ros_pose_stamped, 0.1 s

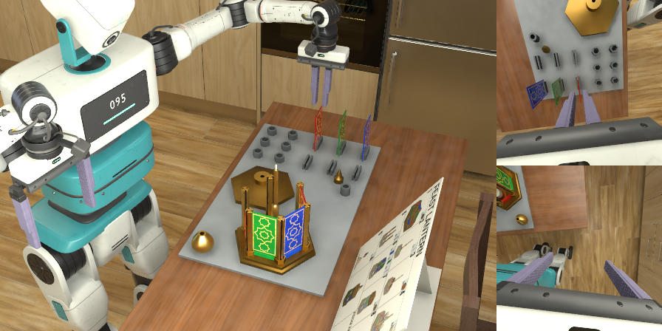R 274 -291 1167, 0 0 -100, 0 -100 0, 128. L 365 539 1040, 0 0 -100, -97 -24 0, 18. Base. Camera 1096 -835 1997, -46 65 -61, 82 57 -1
right_pose: {position: {x: 0.2743, y: -0.2906, z: 1.1673}, orientation: {x: -1.000, y: 0.000, z: 0.000, w: 0.000}}
right_gripper: {position: 0.1280}
left_pose: {position: {x: 0.3650, y: 0.5390, z: 1.0402}, orientation: {x: 0.788, y: -0.616, z: 0.000, w: 0.001}}
left_gripper: {position: 0.0181}
base: {forward: 0.0000, left: 0.0000, turn_left: 0.000}

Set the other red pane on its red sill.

right_pose: {position: {x: 0.2741, y: -0.2909, z: 1.1671}, orientation: {x: -1.000, y: 0.000, z: 0.000, w: 0.000}}
left_pose: {position: {x: 0.3650, y: 0.5380, z: 1.0312}, orientation: {x: 0.788, y: -0.615, z: 0.000, w: 0.000}}
base: {forward: 0.0002, left: 0.0000, turn_left: 0.000}
